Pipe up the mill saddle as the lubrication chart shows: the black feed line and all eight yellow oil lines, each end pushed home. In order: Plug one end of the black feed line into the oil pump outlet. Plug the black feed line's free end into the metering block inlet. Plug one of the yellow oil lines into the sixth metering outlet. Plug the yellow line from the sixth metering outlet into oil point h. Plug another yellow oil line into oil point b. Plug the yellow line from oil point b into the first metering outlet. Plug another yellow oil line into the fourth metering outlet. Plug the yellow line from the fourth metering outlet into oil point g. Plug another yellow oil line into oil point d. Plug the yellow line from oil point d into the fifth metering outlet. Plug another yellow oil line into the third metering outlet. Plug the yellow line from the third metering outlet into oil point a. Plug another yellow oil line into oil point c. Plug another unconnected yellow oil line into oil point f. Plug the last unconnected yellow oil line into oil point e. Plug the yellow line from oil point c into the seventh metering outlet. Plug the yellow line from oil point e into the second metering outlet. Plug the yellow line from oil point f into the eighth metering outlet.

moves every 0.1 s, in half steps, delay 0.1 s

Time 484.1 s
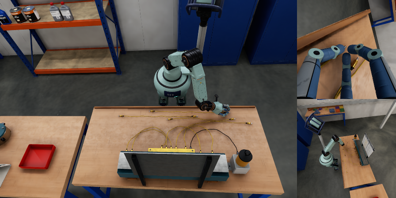C551 R613823466582556511540458418007t500487646i509506645m491506646e542708489

R503512501m498501501
R500510500
R500508500
R500506500
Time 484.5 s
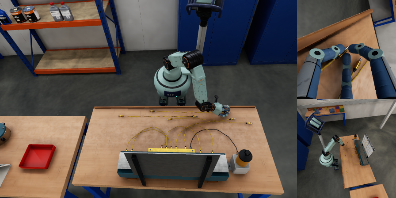C551 R613825466582556512540458418010t500487647i512507647m489507646e543710487

hold
Rt500500499
hold
R500500500t500494499i504503500m494501500
R500490500t500493499m493502500
R502478495t500494500i504502500m493502500
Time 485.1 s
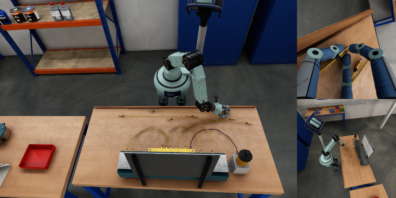C551 R613825466582556512540459418016t500484646i513508646m487508646e543710487

R514474469499504504500t500499500m498501500
R527478439499508509500t500501501
R529492428498510511500m501500500
R522504432498510511500m501500500
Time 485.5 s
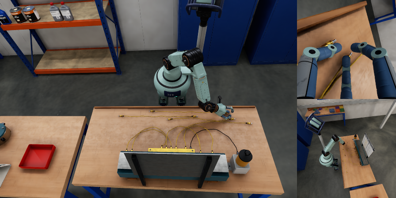C551 R617821457580559509539460417022t500481646i516509647m483509646e543708489

R513514459498508507500
R503518486
R500518500
R499514503500500500500
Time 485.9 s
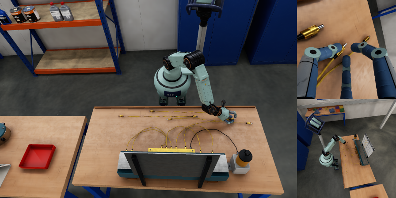C551 R619824450578563505537461416021t500481647i516509647m484509646e545711487

R502510510
R502504516
R501502519
R499502515
